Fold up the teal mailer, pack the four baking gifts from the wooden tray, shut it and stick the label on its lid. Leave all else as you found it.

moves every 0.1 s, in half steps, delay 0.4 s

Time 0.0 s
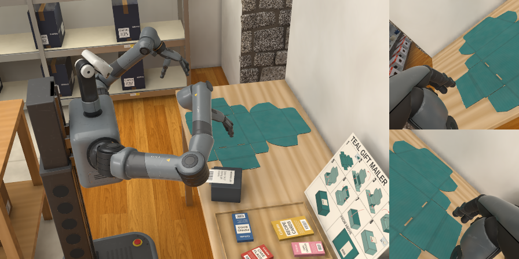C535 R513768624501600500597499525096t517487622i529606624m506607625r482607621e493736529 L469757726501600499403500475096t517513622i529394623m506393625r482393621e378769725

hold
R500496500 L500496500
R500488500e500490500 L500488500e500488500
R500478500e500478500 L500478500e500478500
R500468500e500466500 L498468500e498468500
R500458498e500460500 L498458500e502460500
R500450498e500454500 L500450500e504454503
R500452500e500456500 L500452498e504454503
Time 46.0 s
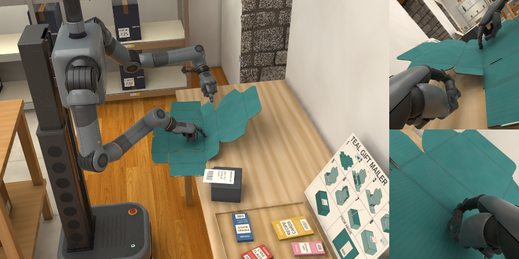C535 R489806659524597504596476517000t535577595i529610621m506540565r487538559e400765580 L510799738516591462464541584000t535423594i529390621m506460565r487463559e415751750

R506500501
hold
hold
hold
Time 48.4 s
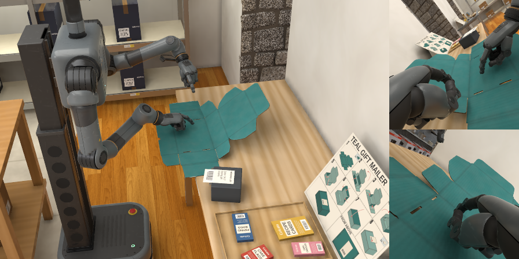C535 R475806680536593511588462527000t535577595i529610621m506540565r487538559e397767587 L486780733515595473453531583000t535423594i529390621m506460565r487463559e385757753

hold
hold
hold
R502498500
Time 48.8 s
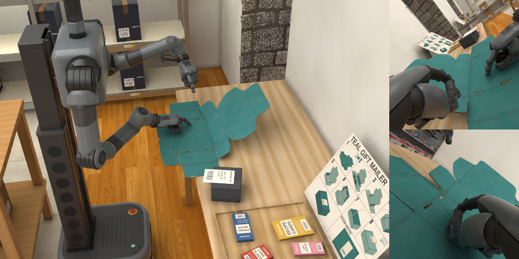C535 R473809681537592512588461528000t535577595i529610621m506540565r487538559e396767586 L486780733515595473453531583000t535423594i529390621m506460565r487463559e385757753

hold
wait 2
R500508500
R500514500500500498500
R502518500502500490500
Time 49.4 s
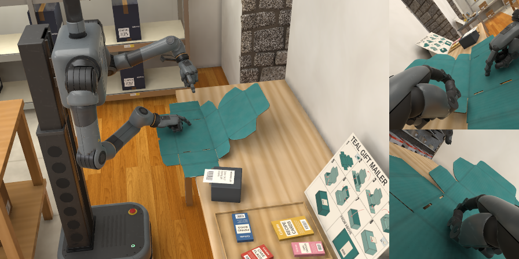C535 R473809681537592512588461528000t535577595i529610621m506540565r487538559e397767586 L486780733515595473453531583000t535423594i529390621m506460565r487463559e385757753

R502516502503500482500
R502518500503500474500
R502518500504500470500
R504516501504500470500t500498502
R504514501503500472500i500499501
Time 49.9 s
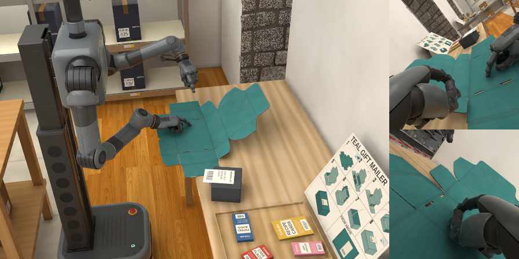C535 R473811681540591513586458528000t535578594i530610620m506540565r487538559e397767587 L486780733515595473453531583000t535423594i529390621m506460565r487463559e385757753

R504512501503500474500t500497503
R504512501502500478500
R504510501501500486500t500496503
hold
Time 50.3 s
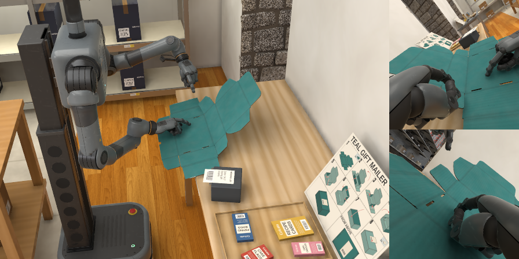C535 R474812682558580516575440526000t535579593i530611620m506540565r487538559e399767586 L486780733515595473453531583000t535423594i529390621m506460565r487463559e385757753

Rt501496504
hold
hold
L508506491
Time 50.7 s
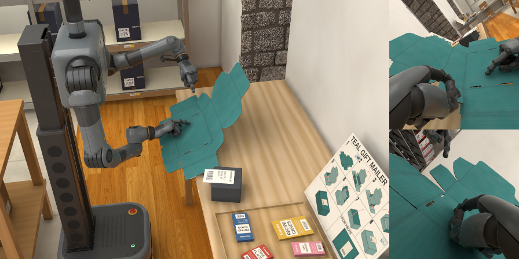C535 R475813682571569518565427524000t535578593i530611621m506540565r487538559e403767587 L486780733515595473453531583000t535423594i529390621m506460565r487463559e385757753

R502506498498500500500t500496504i500499500 L514514480
L523522476
Ri500499500 L529526477498500500500
Ri500498500 L534528494496502497500
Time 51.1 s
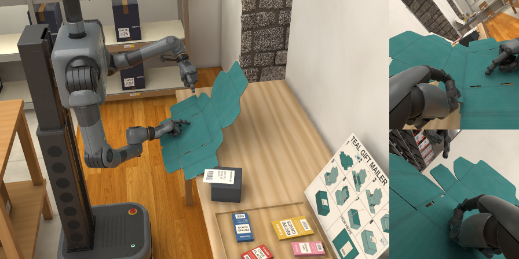C535 R475813682571568518564427524000t535578594i530611621m506540565r487538559e403767587 L486780733515595473453531583000t535423594i529390621m506460565r487463559e385757753

L537530517496504497500
Ri500498501 L544532525494506497500
Ri500497501 L549534522493508497500
L553536510493506495500
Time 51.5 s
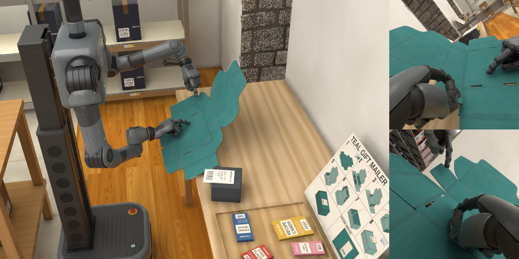C535 R475813682571568518564427524000t535577594i530611620m506540565r487538559e403767587 L490784728515595473453531583000t535423594i529390621m506460565r487463559e388758751

Rt500498503i500498501 L553534498495506495500i500500499
Ri500499501 L550532485496506497500
Ri500498501 L543528478496504499500
Ri500499501 L530520479i500499500
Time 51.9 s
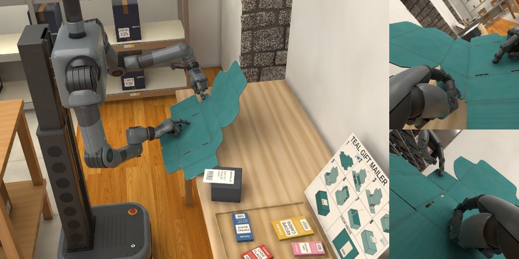C535 R475813682571568518564427524000t535577595i530610620m506540565r487538559e403767587 L500791731516593468458536583000t535423594i530390621m506460565r487463559e399756751

L517510485500500498500i500501501
L507504493i500501501
Ri500500499 Li500499500
Rt500496504i500501500
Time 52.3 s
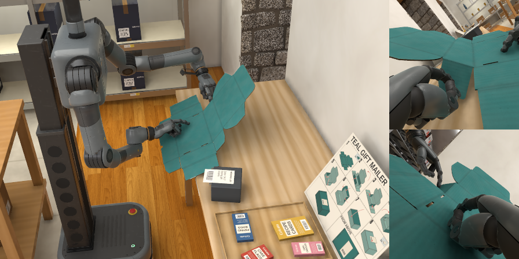C535 R475813682571568518564427524000t535578594i529609621m506540565r487538559e403767587 L510797729516592463463540584000t535423594i529391620m506460565r487463559e412753748

hold
hold
Ri500498500
Ri500497500 L498502508498500500500
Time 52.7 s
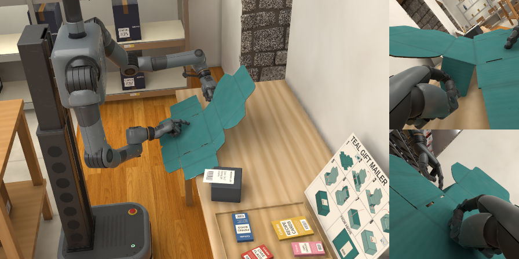C535 R475813682571568518564427524000t535578594i529609621m506540565r487538559e403767587 L512798727517591463463541584000t535423594i529391621m506460565r487463559e413753747

Ri500499500 L497504518496500499500i500499499
L494506531494502499500
L491506545491504496500
Ri500499500 L489506549491504496500
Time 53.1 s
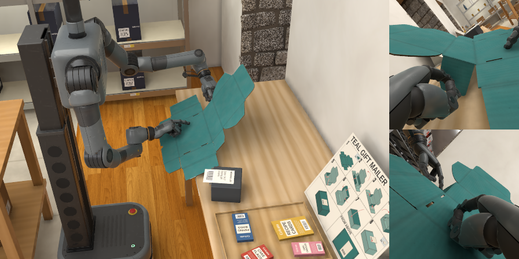C535 R475813682571568518564427524000t535578594i530610621m506540565r487538559e403767587 L512798727517591463463541584000t535423594i530390621m506460565r487463559e413753747

R502506498 L489508545491502496500
L492506533494502499500i500501501
Rt501497503 L496502520496502499500
hold
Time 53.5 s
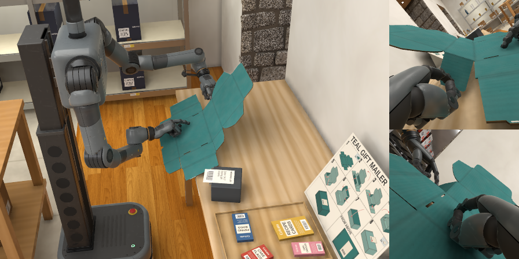C535 R475813682571568518564427524000t535577595i530610621m506540565r487538559e403767587 L510799733518589458465545582000t535423594i530389620m506460565r487463559e415752749

hold
Ri500498501 L500502500
Rt500497502
hold
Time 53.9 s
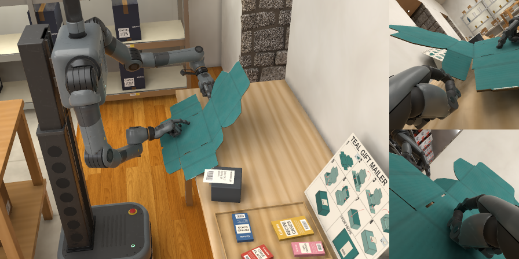C535 R475813682571568518564427524000t535577595i530611620m506540565r487538559e403767587 L509800740519587454468550580000t535423594i530390621m506460565r487463559e417749751

hold
Rt500498502i500498501 L502502500
hold
hold
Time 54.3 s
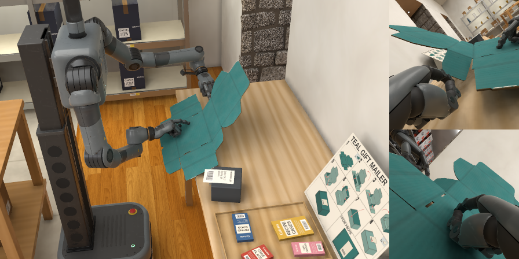C535 R475813682571568518564427524000t536577595i530611620m506540565r487538559e403767587 L509800740519586453468550580000t535423594i530390621m506460565r487463559e417749751

hold
Ri500498501 L514502501502498500500
Rt500498503 L527504499504496501500
Ri500497501 L533504486506496503500
Ri500498500 L528502473506496503500
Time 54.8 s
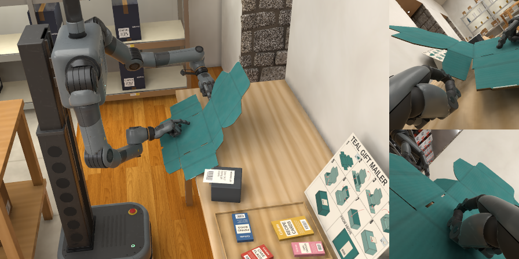C535 R475813682571568518564427524000t535577594i530610621m506540565r487538559e403767587 L509800740519587453468550580000t535423594i530390621m506460565r487463559e418748751

Ri500498500 L509494465504498501500
L484488468504502501500
Rt500499502i500497501 L469478480504504501500
L461474491504504503500
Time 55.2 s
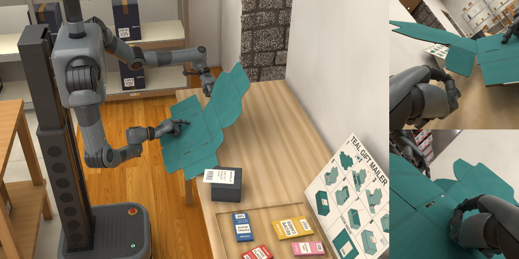C535 R475813682571568518564427524000t535577595i530610621m506540565r487538559e403767587 L513801739519588456466548581000t535423594i530390621m506460565r487463559e421747750

Rt500499501i500496502 L459474500502504502500
L462476505
Rt500499500 L475484505
L487492504i500499499
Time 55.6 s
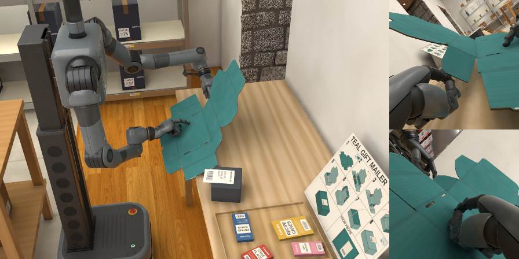C535 R475813682571568518564427524000t535577596i530611620m506540565r487538559e403767587 L511798733518589459466545582000t535423594i529391621m506460565r487463559e415751749

L498498502
L504502499
L517512497498498500500
Rt500499500 L533524498496496497500
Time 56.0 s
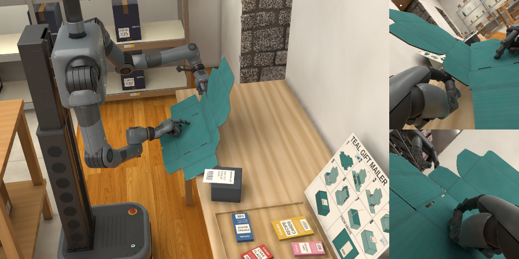C535 R475813682572568518563427524000t535577595i530610621m506540565r487538559e403767587 L503793734516590459467544583000t535423594i529391621m506460565r487463559e406754751

L545534496493496497500
Rt500499501 L551536498493496497500
L543530498494496497500
L529520497
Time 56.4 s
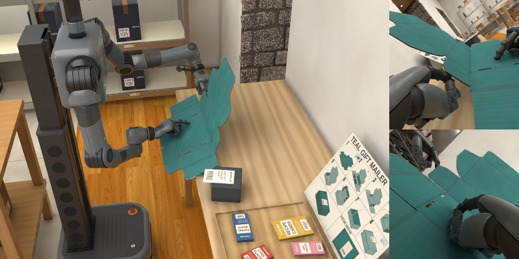C535 R475813682571568518563427524000t535577595i530610621m506540565r487538559e403767587 L504794734517590459466544583000t535423594i530390620m506460565r487463559e407754751

L515510499i500500501
Rt500499502 L506502501500500500500
hold
Li500501500
